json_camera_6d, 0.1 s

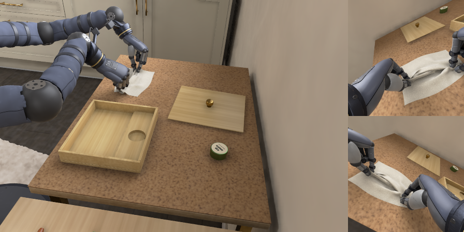R -194 -109 1022, -2 60 80, 99 10 -5, 0, tips 15 35 125, 17 50 125, 7 44 65, -10 42 57, -22 41 52. L -151 -192 1133, -9 93 37, -98 -14 11, 0, tips 14 -39 126, 18 -52 126, 7 -44 65, -10 -42 57, -22 -41 52. Base. Camera 557, 5 -79 -61
{"right": {"position": [-0.194, -0.109, 1.022], "rotation": [0.113, -0.796, 0.595, 0.993, 0.101, -0.054], "gripper": 0.000, "thumb": [0.015, 0.035, 0.125], "index": [0.017, 0.050, 0.125], "middle": [0.007, 0.044, 0.065], "ring": [-0.010, 0.042, 0.057], "little": [-0.022, 0.041, 0.052]}, "left": {"position": [-0.151, -0.192, 1.133], "rotation": [-0.149, 0.353, -0.924, -0.985, -0.139, 0.105], "gripper": 0.000, "thumb": [0.014, -0.039, 0.126], "index": [0.018, -0.052, 0.126], "middle": [0.007, -0.044, 0.065], "ring": [-0.010, -0.042, 0.057], "little": [-0.022, -0.041, 0.052]}, "base": [0.000, 0.000, 0.000]}

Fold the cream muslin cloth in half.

{"right": {"position": [-0.183, -0.104, 1.023], "rotation": [0.116, -0.794, 0.596, 0.993, 0.102, -0.057], "gripper": 0.067, "thumb": [0.015, -0.013, 0.123], "index": [0.015, 0.105, 0.124], "middle": [0.007, 0.043, 0.071], "ring": [-0.010, 0.040, 0.065], "little": [-0.022, 0.040, 0.057]}, "left": {"position": [-0.145, -0.188, 1.134], "rotation": [-0.149, 0.353, -0.924, -0.984, -0.142, 0.105], "gripper": 0.066, "thumb": [0.014, 0.012, 0.123], "index": [0.015, -0.105, 0.124], "middle": [0.007, -0.043, 0.074], "ring": [-0.010, -0.041, 0.062], "little": [-0.022, -0.040, 0.057]}, "base": [0.000, 0.000, 0.000]}
